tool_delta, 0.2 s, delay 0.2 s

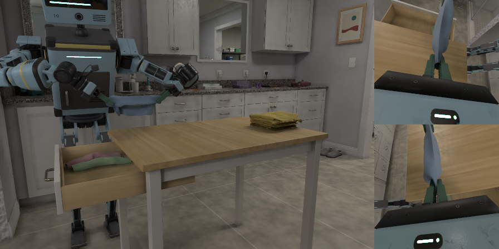R -332 101 1084, 70 61 36, 46 0 -89, 5. L -137 102 1182, -70 62 -35, -46 -1 89, 11. Base. Camera 1017, 0 18 98, 100 1 0

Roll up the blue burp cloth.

R518504459500503500495 L542497491500503500495 B500500500
